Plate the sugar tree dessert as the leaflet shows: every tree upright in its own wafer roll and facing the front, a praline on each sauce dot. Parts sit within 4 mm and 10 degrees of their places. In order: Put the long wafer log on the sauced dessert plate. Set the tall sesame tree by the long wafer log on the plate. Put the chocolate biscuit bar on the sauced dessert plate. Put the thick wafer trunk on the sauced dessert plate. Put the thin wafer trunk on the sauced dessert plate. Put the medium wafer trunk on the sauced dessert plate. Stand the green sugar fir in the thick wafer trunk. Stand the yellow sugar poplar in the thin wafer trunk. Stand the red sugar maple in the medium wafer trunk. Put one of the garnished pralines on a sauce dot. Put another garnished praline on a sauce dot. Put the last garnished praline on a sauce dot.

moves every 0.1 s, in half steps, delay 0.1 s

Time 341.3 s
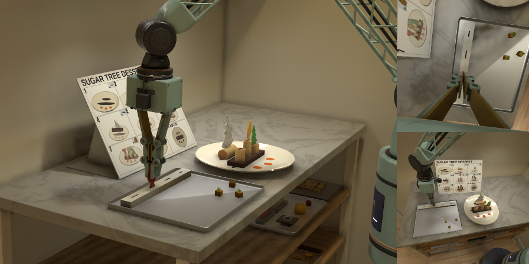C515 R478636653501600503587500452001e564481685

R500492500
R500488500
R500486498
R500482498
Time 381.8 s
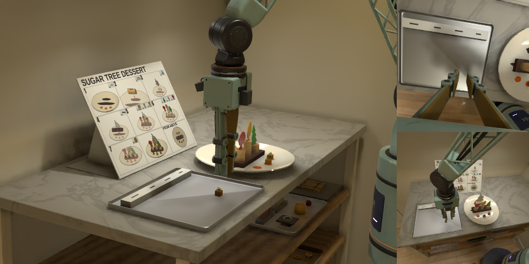C515 R522633661498600503548499587026e591461687

R492526485
R497516494
hold
hold
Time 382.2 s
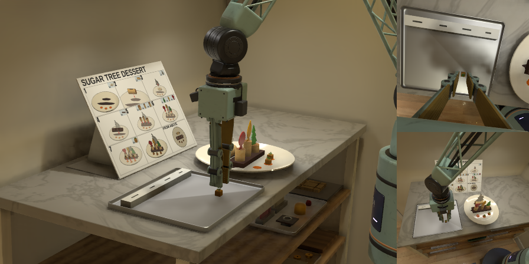C515 R519639655498600502548499588026e586464684

hold
hold
R500502500
R500506500
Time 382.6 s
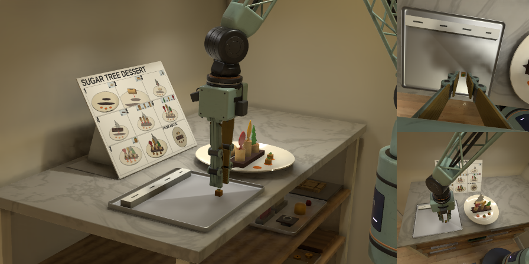C515 R519639655497600501548500588026e586464684

R500510502
R500512502
R500512500
R500512500
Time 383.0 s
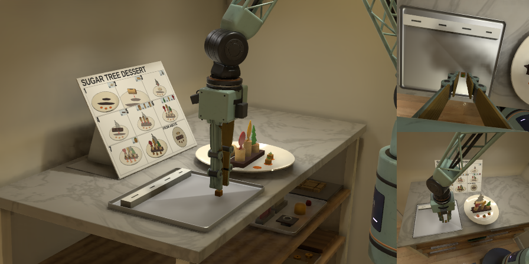C515 R519640655497600501548500588026e585465684

R500512500
R502512500
R502512500
R500510500
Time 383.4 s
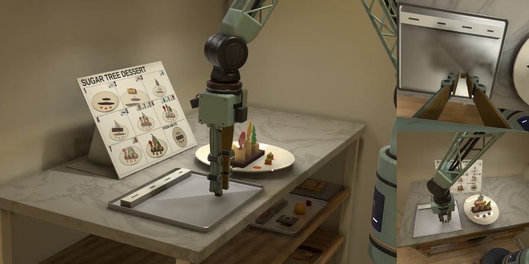C515 R519643655497600501548500588026e584466683

R500508500
R500506500
hold
hold
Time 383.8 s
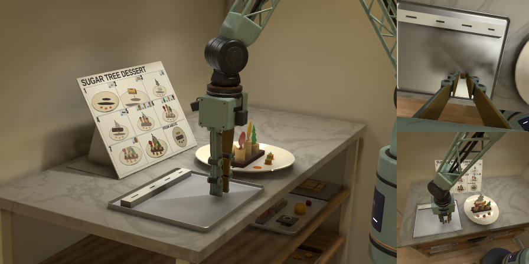C515 R519645655497600501548500588026e583467683

hold
R500500500500498500492
hold
R500500500500500500500
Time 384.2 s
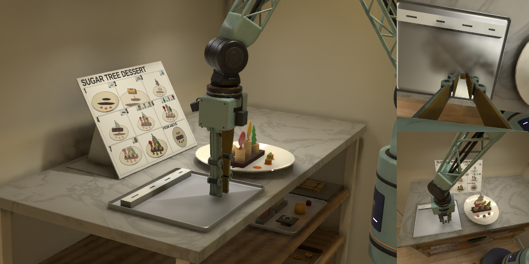C515 R519645655497600501548500588026e583467683

hold
hold
R500498500500500500494
hold
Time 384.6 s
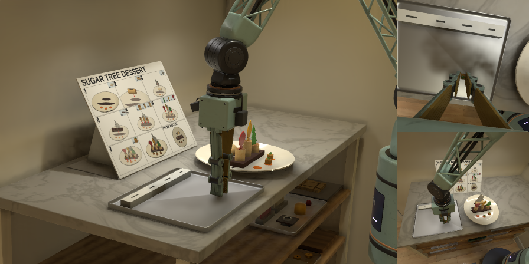C515 R519645655497600501548500588016e583467683

R500500500
hold
hold
hold
R500488500
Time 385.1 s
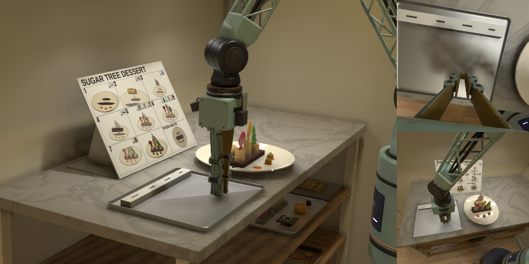C515 R519645655497600501548500588015e583467683

R500476500
R502462504
R505458511
R517464534
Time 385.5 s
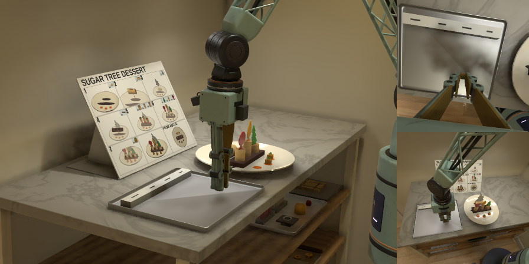C515 R519640655497600501548501588015e586464684

R526478555
R533490568
R535494570
R535498570
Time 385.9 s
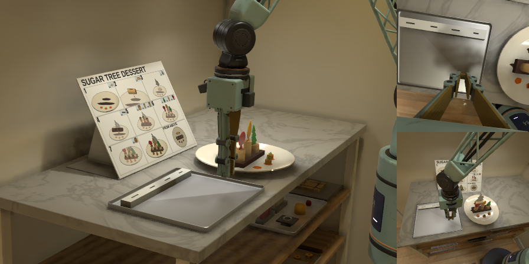C515 R524635666496600500548502588015e592459692

R533498568
R535500568
R535500570
R535498570
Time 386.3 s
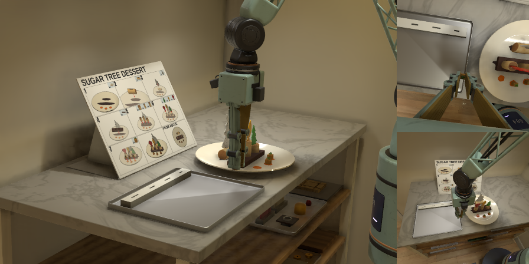C515 R532634680496600500548502588015e597455700

R535496570
R537498570
R539502568
R537506568
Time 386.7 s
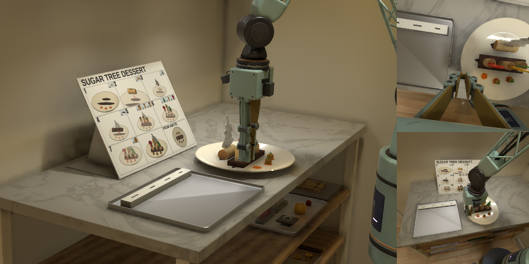C515 R540634695496600499548502588015e602451708

R533510568
R526520557
R522526542504498498500
R512530523
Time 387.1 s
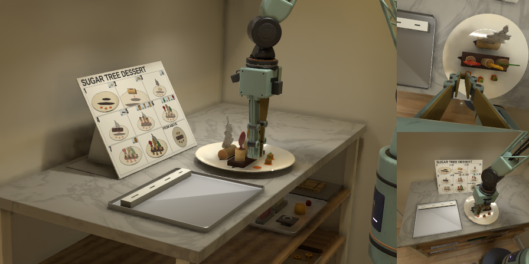C515 R547636709497600499548502588015e604450715

R505526509
R500516500
hold
R500500500
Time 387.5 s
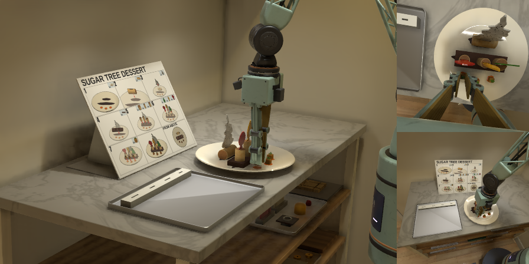C515 R549641712497600501547500588015e599452716

hold
hold
hold
R500502498
R500504498
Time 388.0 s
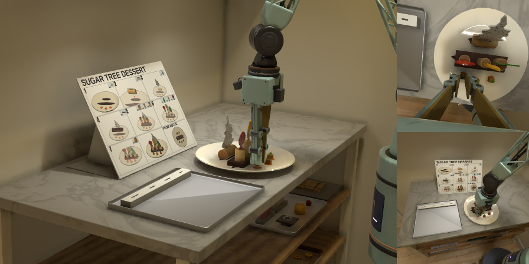C515 R549641712497600501547500588015e599452715

R500506498
R502506500
R500504500
R500504500
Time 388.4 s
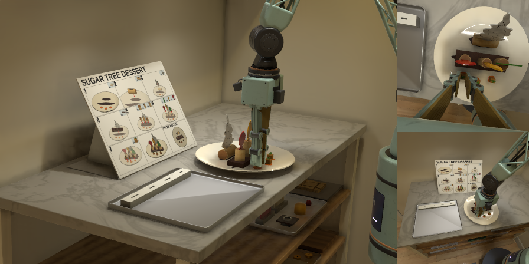C515 R549642712497600501547500588015e598452715

hold
R500502500
R500502500
hold
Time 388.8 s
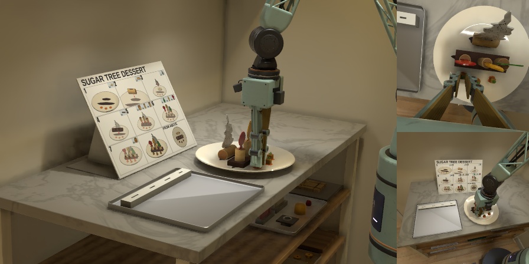C515 R549643712497600501547500588015e598453715

hold
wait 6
R500500500500500500514
hold
R500500500500500500510
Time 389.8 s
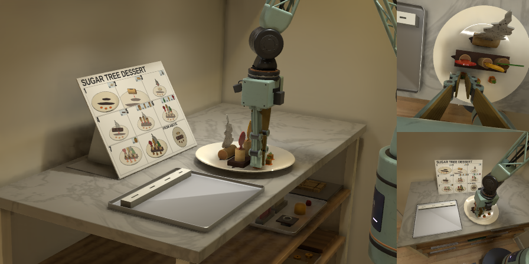C515 R549643712497600501547500588015e597453715

hold
hold
hold
hold
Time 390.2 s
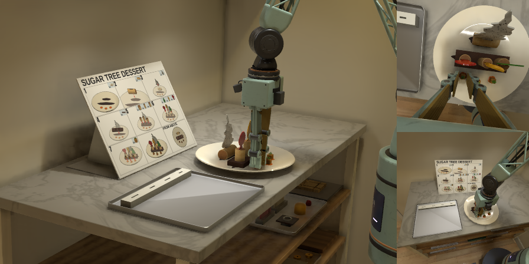C515 R549643712497600501547500588026e597453715

hold
R500492500
R500482500
R502472500
R504464500
R504452498
